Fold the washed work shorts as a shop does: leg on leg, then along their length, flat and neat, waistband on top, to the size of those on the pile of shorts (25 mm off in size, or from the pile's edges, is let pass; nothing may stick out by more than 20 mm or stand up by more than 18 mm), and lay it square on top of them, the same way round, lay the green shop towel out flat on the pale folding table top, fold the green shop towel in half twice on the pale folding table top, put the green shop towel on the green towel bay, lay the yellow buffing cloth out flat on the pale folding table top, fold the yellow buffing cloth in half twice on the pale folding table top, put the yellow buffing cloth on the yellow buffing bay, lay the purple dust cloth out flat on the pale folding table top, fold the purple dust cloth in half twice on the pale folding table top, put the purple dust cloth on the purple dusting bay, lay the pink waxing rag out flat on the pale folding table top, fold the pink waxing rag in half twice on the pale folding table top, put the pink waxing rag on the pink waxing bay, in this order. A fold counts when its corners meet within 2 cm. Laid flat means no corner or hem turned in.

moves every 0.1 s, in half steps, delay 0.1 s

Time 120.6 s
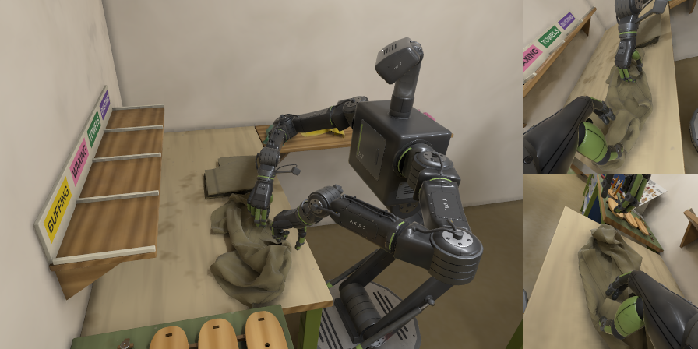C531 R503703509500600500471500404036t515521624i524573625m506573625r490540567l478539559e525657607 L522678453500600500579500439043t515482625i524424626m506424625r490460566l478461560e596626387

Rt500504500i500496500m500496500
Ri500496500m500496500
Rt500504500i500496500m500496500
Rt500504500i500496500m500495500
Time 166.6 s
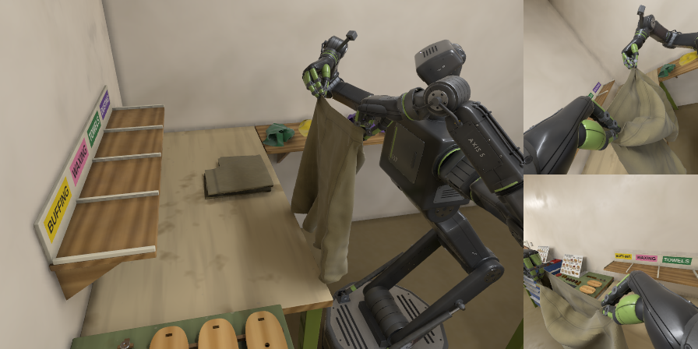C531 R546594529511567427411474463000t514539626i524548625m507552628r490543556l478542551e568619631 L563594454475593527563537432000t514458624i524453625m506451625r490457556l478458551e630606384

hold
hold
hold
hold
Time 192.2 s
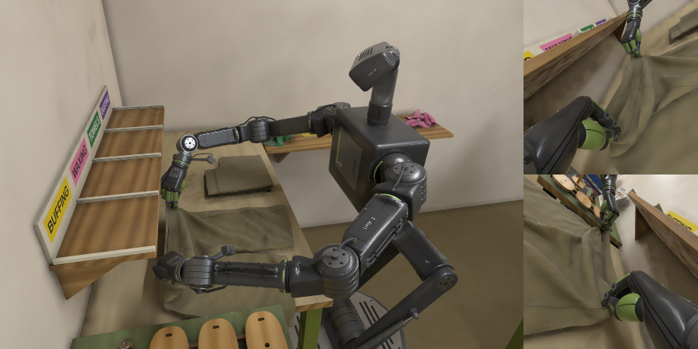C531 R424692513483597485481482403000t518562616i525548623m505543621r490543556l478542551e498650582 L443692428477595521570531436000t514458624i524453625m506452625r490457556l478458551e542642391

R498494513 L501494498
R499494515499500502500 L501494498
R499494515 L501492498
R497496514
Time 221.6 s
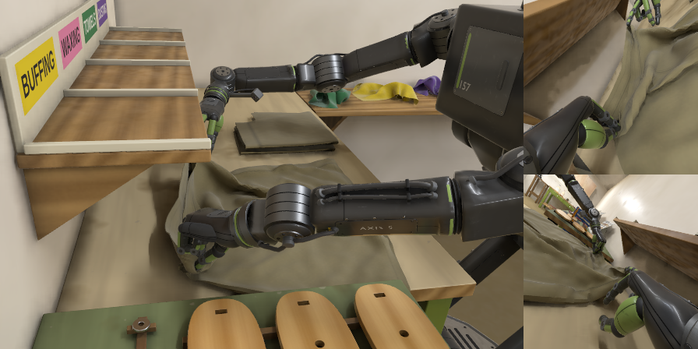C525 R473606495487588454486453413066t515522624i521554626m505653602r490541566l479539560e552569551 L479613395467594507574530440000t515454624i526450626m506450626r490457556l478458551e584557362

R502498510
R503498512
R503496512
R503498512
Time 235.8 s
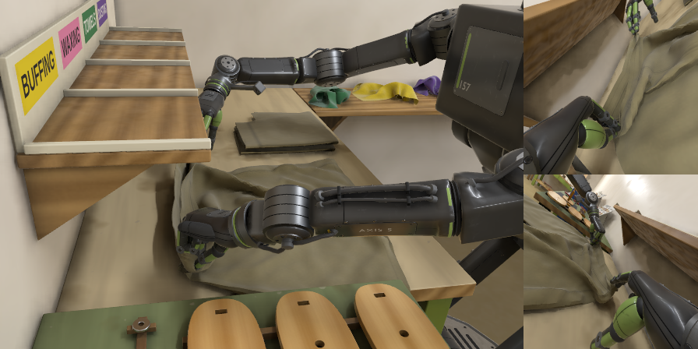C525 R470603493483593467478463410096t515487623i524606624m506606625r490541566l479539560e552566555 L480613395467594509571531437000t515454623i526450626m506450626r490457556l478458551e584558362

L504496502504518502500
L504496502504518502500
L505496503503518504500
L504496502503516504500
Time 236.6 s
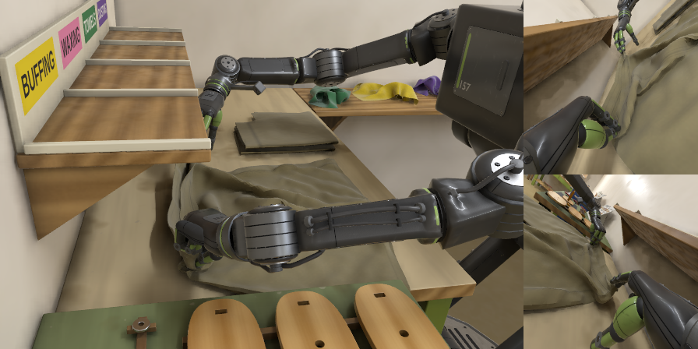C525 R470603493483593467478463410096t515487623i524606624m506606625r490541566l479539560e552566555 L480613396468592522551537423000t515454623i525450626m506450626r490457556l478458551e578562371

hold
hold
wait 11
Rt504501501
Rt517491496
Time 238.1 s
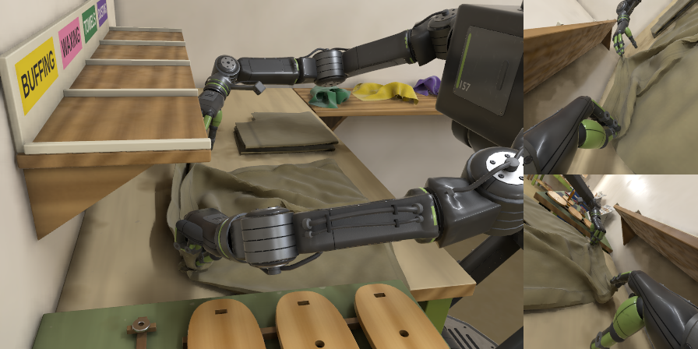C525 R470603493483593467478463410096t515487623i524606624m506606625r490541566l479539560e552566555 L480612396468592523551537422000t515454623i525450626m506450626r490457556l478458551e578562371

Rt517491496
Rt516493496
Rt514497497
Rt514499496
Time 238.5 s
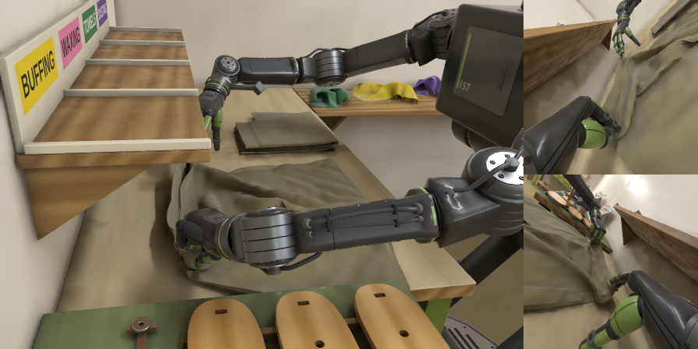C525 R470603493483593467478463410096t533479619i524606624m506606625r490541566l479539560e552566555 L480612396468592523551537422000t515454623i525450626m506450626r490457556l478458551e578562371

Rt516500495
Rt515501495
hold
Rt507500498
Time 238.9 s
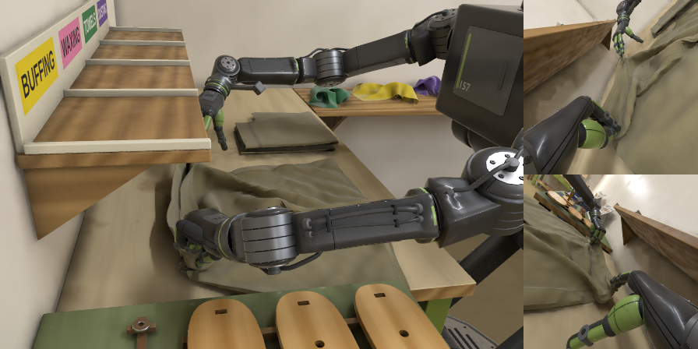C525 R470603493483593467478463410096t553479614i524606624m506606625r490541566l479539560e552566555 L480612396468592523551537422000t515454623i525450626m506450626r490457556l478458551e578562371

Rt505500498
Rt507500497
Rt510501495
Rt492503505i500492501m500494500
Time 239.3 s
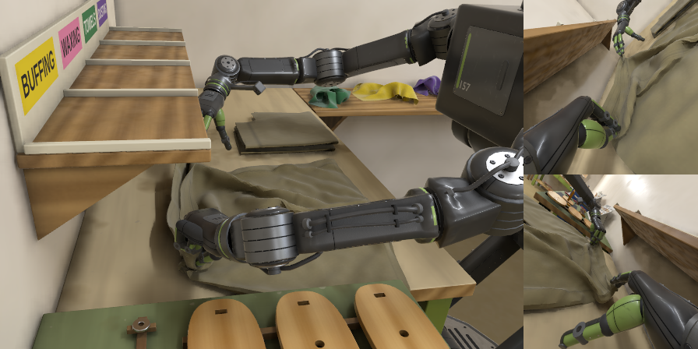C525 R470603493483593467478463410096t561479611i524606624m506606625r490541566l479539560e552566555 L480612396468592523551537422000t515454623i525450626m506450626r490457556l478458551e578562371

R504496497500504500500t456517515i500484501m500488500
R503496493501510498500t451519515i500485501m500488500
R504496491501516498500t466516507i500495500m500488500
R505496489501520498500t488512501i500498500m500495500
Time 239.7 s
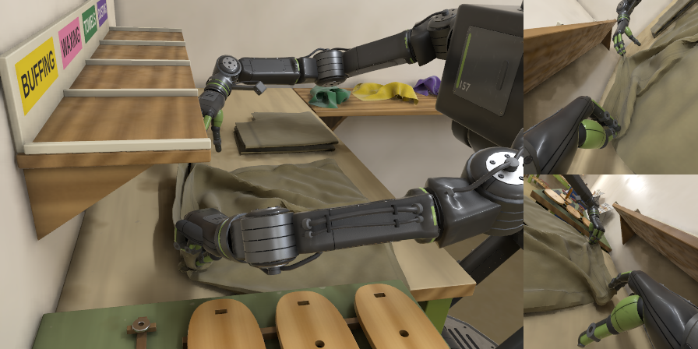C525 R471603492482593468474464410087t527491623i524591625m506596625r490541566l479539560e553566556 L480612396468592523551537422000t515454623i525450626m506450626r490457556l478458551e578562371

R506496487503522499500i500499500m500495500e509494519
R507498486504524497500t499498499m500499500
R507498486502526496500t500506501i499491500m500491499r500500499l500501499
R506498487501528498500t500503500i500499500m500498500r500499500l500501500
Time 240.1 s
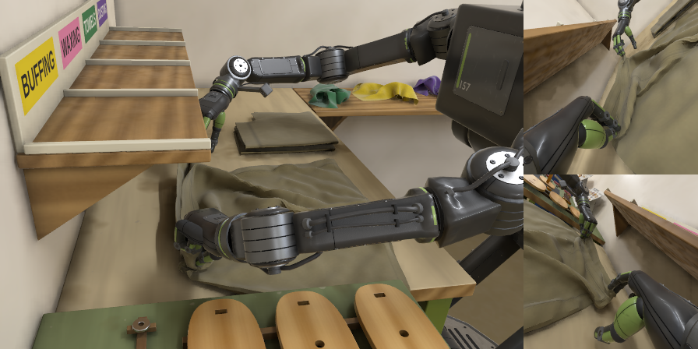C525 R471603490479594472460466415072t515502625i524589625m507591625r490541566l479539560e555566560 L480612396468592523551537422000t515454623i525450626m506450626r490457556l478458551e578562371

R506498487501526498500t500510500i500497500m500496500r500500499l500500499
R504498486501526498500t500499499i500504500m500502500r500500501l500500501
R504498486502526496500i500503500
R506496487502526496500
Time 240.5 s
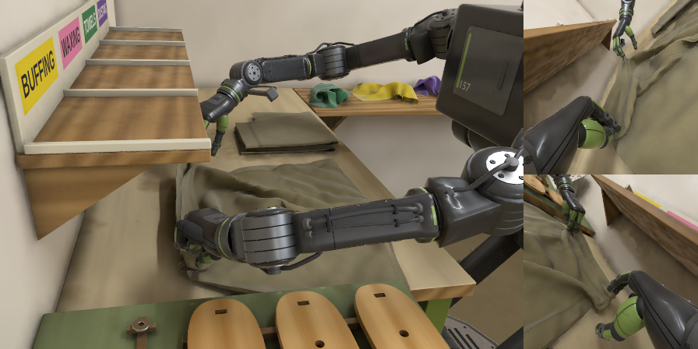C525 R472603487476594478443468424062t515509625i524586625m507587625r490540565l478539559e556564563 L480612396468592523551537422000t515454623i525450626m506450626r490457556l478458551e578562371

R506498487501526498500
R505500489499526497500
R505502489499526497500
R503502488499526497500
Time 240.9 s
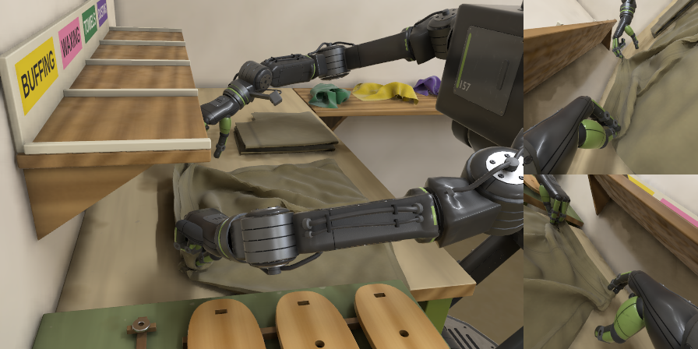C525 R472604485474595483429469437069t515505624i524588625m507589625r490540566l478539560e555564562 L480612396468592523551537422000t515454623i525450626m506450626r490457556l478458551e578562371

R504504486499526497500e496514480
R504506486499528497500
R504506486499526497500
R503508488499526497500
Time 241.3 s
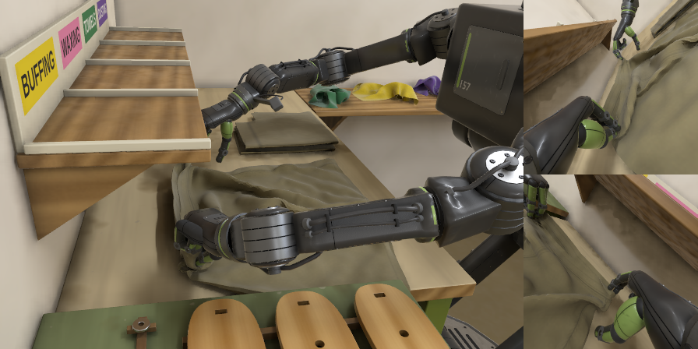C525 R473605482473596488416471454069t515505624i524589625m507589625r490540566l478539560e555569558 L480612396468592523551537422000t515454623i525450626m506450626r490457556l478458551e578562371

R502508490499524497500
R504508491498522499500
R503506493498518499500
R504504495501512498500
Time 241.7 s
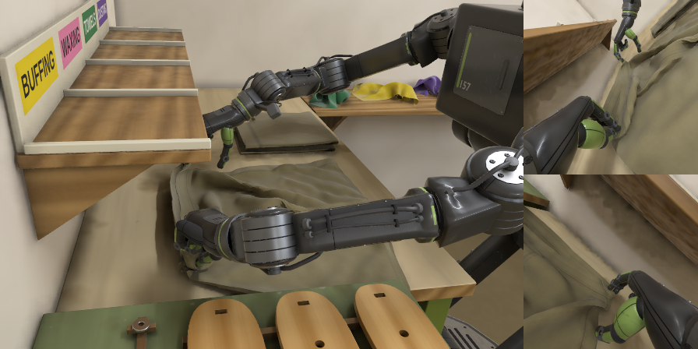C525 R473607480473596491409472470069t515505624i524589625m507589625r490540566l478539560e555573553 L480613396468592523551537422000t515454623i525450626m506450626r490457556l478458551e578562371

R503500499
R503498499500502500500
hold
hold
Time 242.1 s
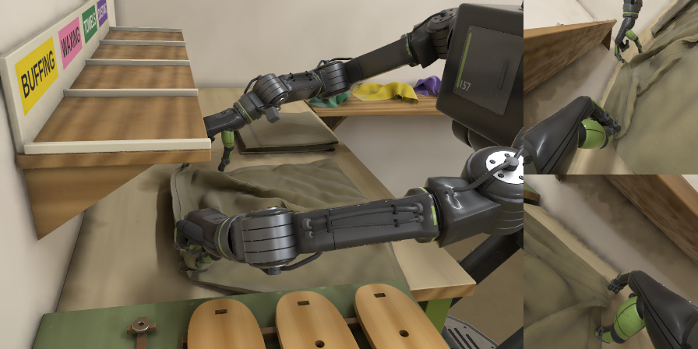C525 R473608480474596492407472474069t515505624i524589625m507589625r490540566l478539560e555573552 L480612396468592523551537422000t515454623i525450626m506450626r490457556l478458551e578562371

hold
R503502499
R503504499
R502506501
R502506501
R502508501
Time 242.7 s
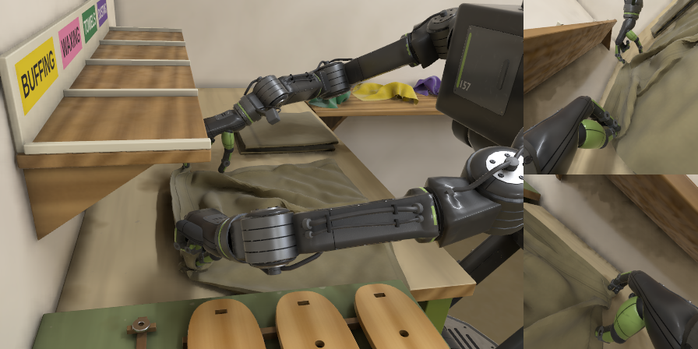C525 R473609480474596492408472474069t515505624i524589625m507589625r490540566l478539560e555574552 L480612396468592523551537422000t515454623i525450626m506450626r490457556l478458551e578562371

R502510501
R502510501
R502510501
R504508502
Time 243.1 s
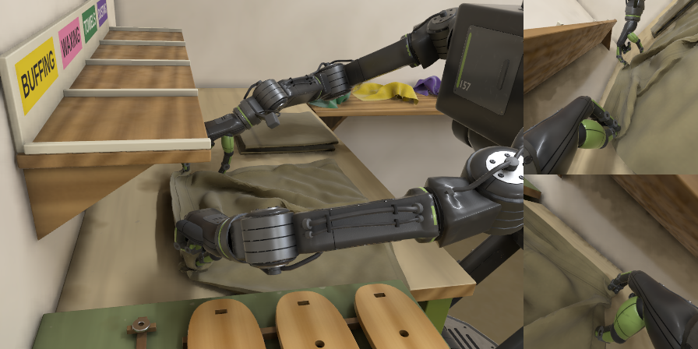C525 R473611480474596492408472474069t515505624i524589625m507589625r490540566l478539560e555575551 L480612396468592523551537422000t515454623i525450626m506450626r490457556l478458551e578562371

R504508502
R502508501
R502510501
R502512501
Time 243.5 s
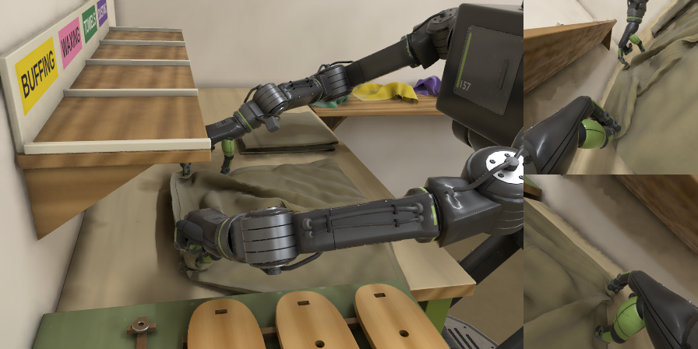C525 R473613480473596492408472474069t515505624i524589625m507589625r490540566l478539560e556576551 L480612396468592523551537422000t515454623i525450626m506450626r490457556l478458551e578562371

R502516501
R500520500
R502522501
R501500503
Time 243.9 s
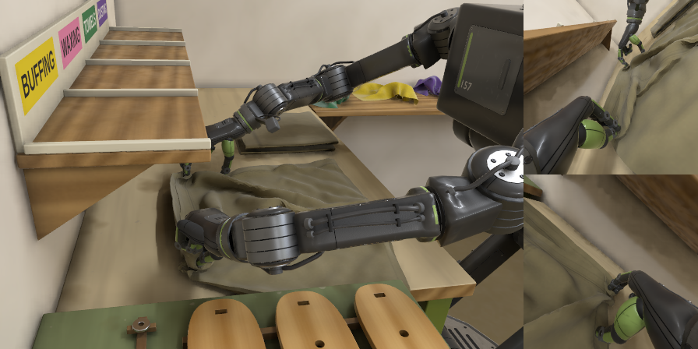C525 R473613479474596492408473474069t514505624i524589625m507589625r490540566l478539560e556576551 L480612396468592523551538422000t515454623i525450626m506450626r490457556l478458551e578562372

Rt502500501
R499500502t502499501
hold
Rt502501500
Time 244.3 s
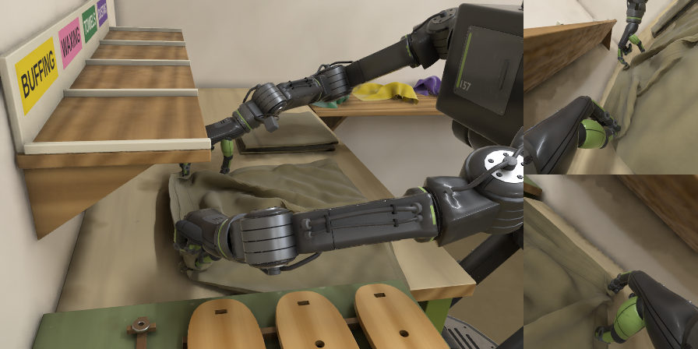C525 R473613479474596492407473474069t514504625i524589625m507589625r490540566l478539560e556576551 L480612396468592523551537422000t515454623i525450626m506450626r490457556l478458551e578562372

Rt502501500
Rt501502500i500498500m499498500r500500499l500500499
R500504500t501508500i500495500m499495500r500500497l501500498
Rt501510500i500494500m500494500l501500497
R502506501t500507500r500500497
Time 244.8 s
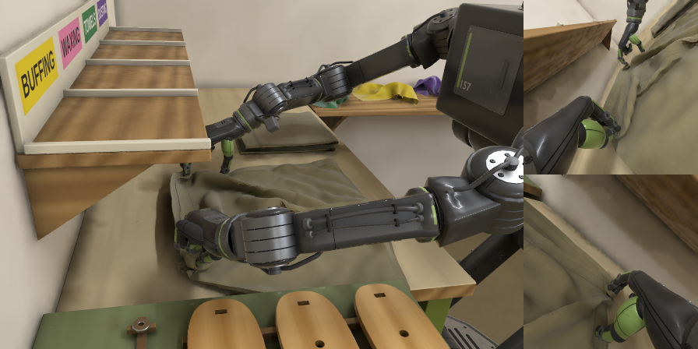C525 R473613479474596492407473474065t515507625i524587625m506587625r490540565l479539559e556576551 L480612396468592523551537422000t515454623i525450626m506450626r490457556l478458551e578562372

Rt500504500i500496500m500495500r500500497l500500497
R501504503r500500497
Rt500501500r500501498l500501498
Ri500498500m500498500
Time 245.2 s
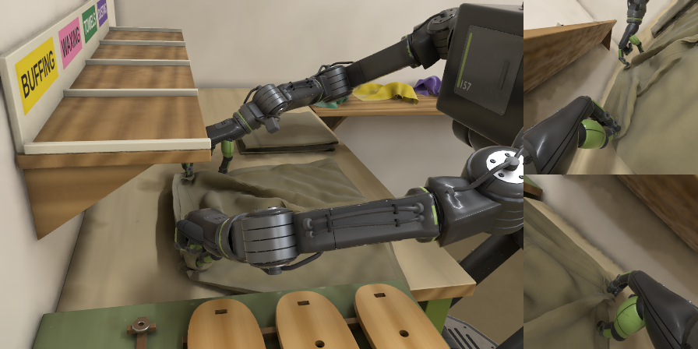C525 R473614479474596492408473474053t515513624i524581625m506581625r490540561l479539555e556576551 L480612396468592523551537422000t515454623i525450626m506450626r490457556l478458551e578562372

Rm500498500r500501501l500500501
Rr500500502
Ri497512500m498514500
Rm498516501
Ri499516498m498517500
Ri501516497m500517499
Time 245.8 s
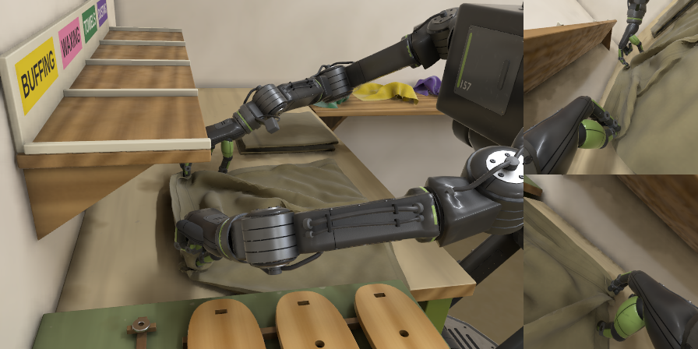C525 R473614479474596492407473474062t515513624i522589626m505591626r490541562l479540556e556576551 L480612396468592523551537422000t515454623i525450626m506450626r490457556l478458551e578562372

Ri502516496m500517497
Ri502516495m500517496
Ri502516494m500517495
Ri501515493m500516494
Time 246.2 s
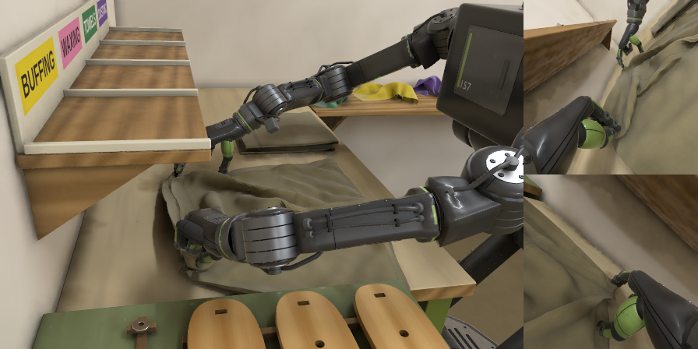C525 R473614479474596492407473474083t515513624i523609621m505613624r490541562l479540556e556576551 L480612396468592523551537422000t515454623i525450626m506450626r490457556l478458551e578562372

Ri501515492m500516493
Ri501513491m500515491
Ri501510492m500512493
Rm500509495
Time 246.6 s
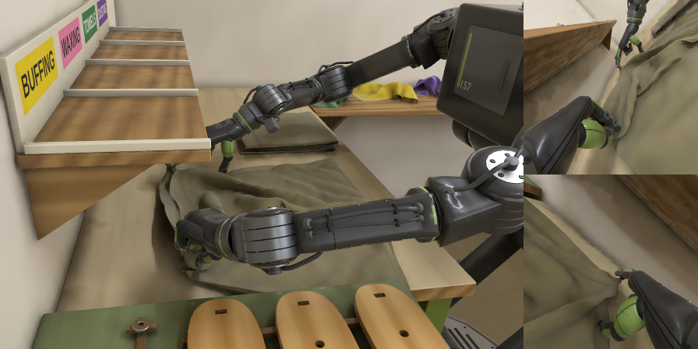C525 R473614479474596492407473474096t515513624i525630611m505633615r490541562l479540556e556576551 L480612396468592523551537422000t515454623i525450626m506450626r490457556l478458551e578562372

Ri501506495m500506497
Rm500505497
Ri500505495m500505497
Ri500505495m499505497
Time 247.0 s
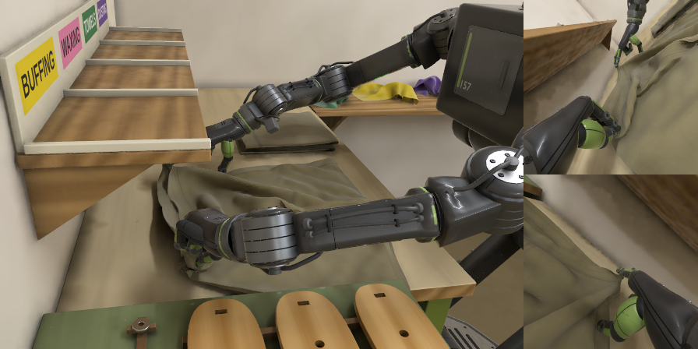C525 R473614479474596492407473474096t515514624i526635607m505642610r490541562l479540556e556576551 L480612396468592523551537422000t515454623i525450626m506450626r490457556l478458551e578562372

Ri500505495m499505497
Rm499505496
Rm500505496
Ri501500500m500505495
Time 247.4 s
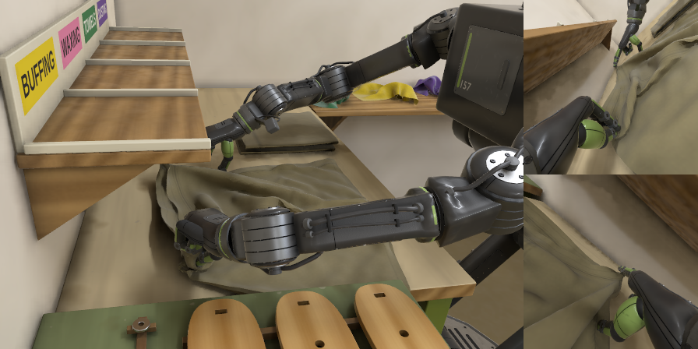C525 R473614479474596492407473474096t515514624i526640602m505648607r490541562l479540556e556576551 L480612396468592523551538422000t515454623i525450626m506450626r490457556l478458551e578562372

Ri500499501m500504496
hold
hold
Ri500499500
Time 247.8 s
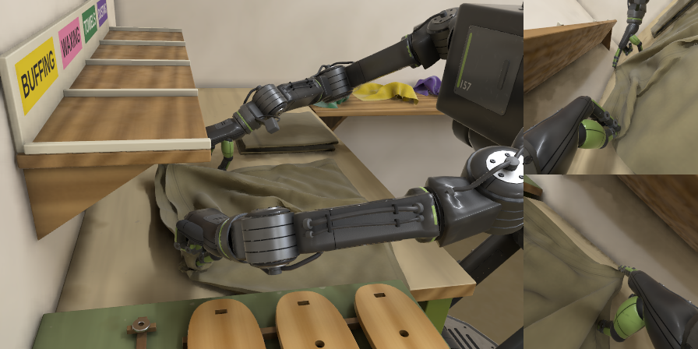C525 R473614479474596492407473474096t515514624i526639602m505652603r490541562l479540556e556576551 L480612396468592523551537422000t515454623i525450626m506450626r490457556l478458551e578562372

hold
Rt500503500
Rt498488500
Rt497486501
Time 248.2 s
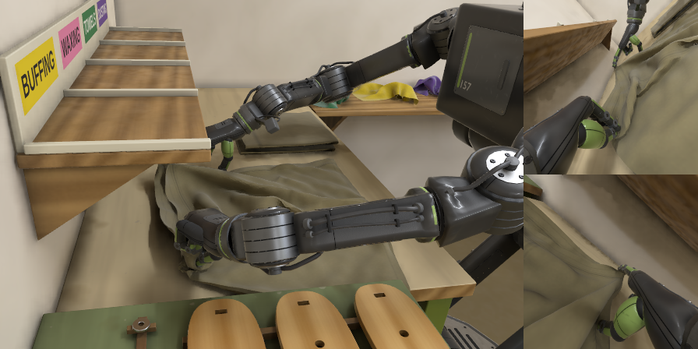C525 R473614479474596492407473474096t515515624i526638602m505652603r490541562l479540556e556576551 L480612396468592523551537422000t515454623i525450626m506450626r490457556l478458551e578562372

Rt496479499
Rt497478498
Rt497477495
Rt498479494
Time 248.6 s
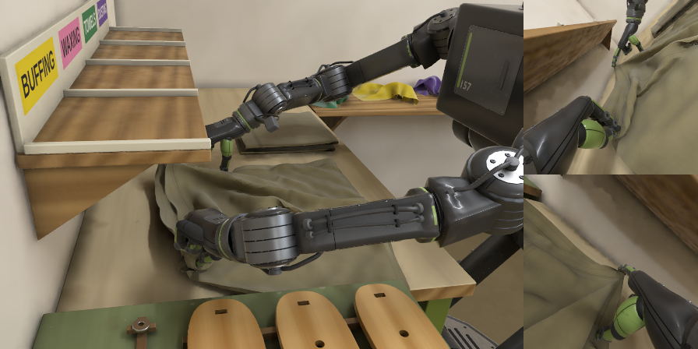C525 R473613479474596492408473474096t511500625i526638602m505651604r490541562l479540556e556576550 L480612396468592523551538422000t515454623i525450626m506450626r490457556l478458551e578562372

Rt499482494
hold
hold
Rt502491497
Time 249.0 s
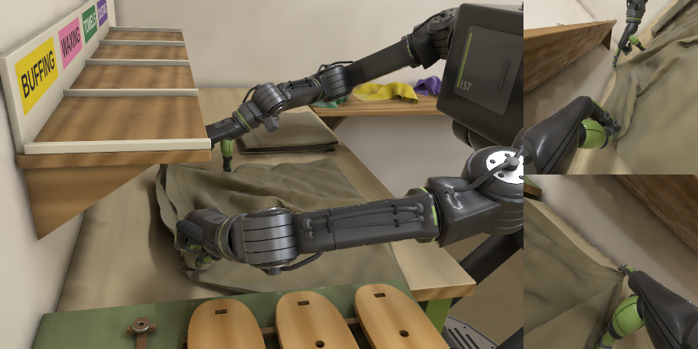C525 R473613479474596492407473474096t508489622i526638602m505649607r490541562l479540556e555576550 L480612396468592523551538422000t515454623i525450626m506450626r490457556l478458551e578562372

hold
hold
R500504504
R498502504502500501500
R491494505501500498500
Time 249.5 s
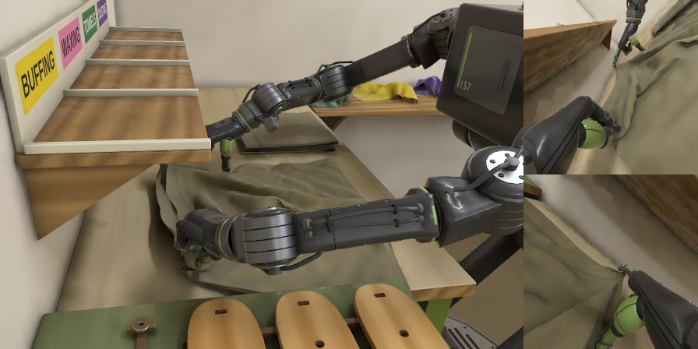C525 R473613479474596493407473474096t508489623i526638602m505648607r490541562l479540556e555576550 L480612396468592523551538422000t515454623i525450626m506450626r490457556l478458551e578562372

R487486505502500496500
R483478503502500496500
R484476501502500496500
R488478501
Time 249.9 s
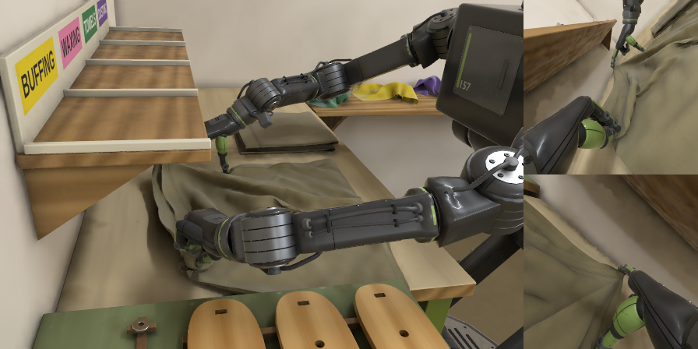C525 R470611480477597494407477473096t510481620i526638602m505651604r490541562l479540556e553573549 L480613396468592523551537422000t515454623i525450626m506450626r490457556l478458551e578562372

R493482501500500500500
R496490503500500500500m499502498
R502498501
hold
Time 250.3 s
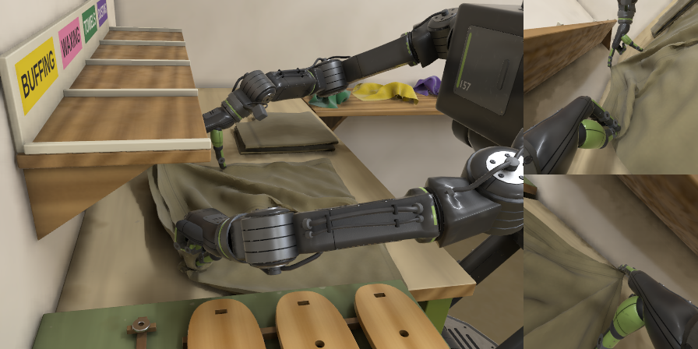C525 R468608480479598495406478473096t510481619i526638602m505652604r490541562l479540556e552571548 L480612396468592523551537422000t515454623i525450626m506450626r490457556l478458551e578562371

hold
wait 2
Rt507495499i499497504m499497503
Rt521500501i498495506m499487512
Rt521506503m498486512
